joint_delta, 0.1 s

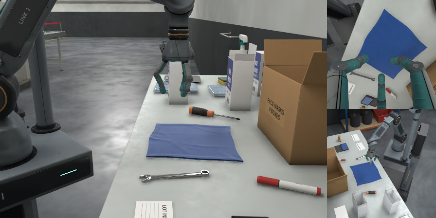R joints -68 25 94 -20 71 2, 242 457 166, 0 -1 -100, 68 73 0, 55, tips 0 -42 147, 28 16 147, -28 16 147. Torso joints 537. Camera 850 -160 380, -70 65 -30, 68 74 0

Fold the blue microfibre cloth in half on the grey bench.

R461502517513473661480t500512500i492496500m508496500
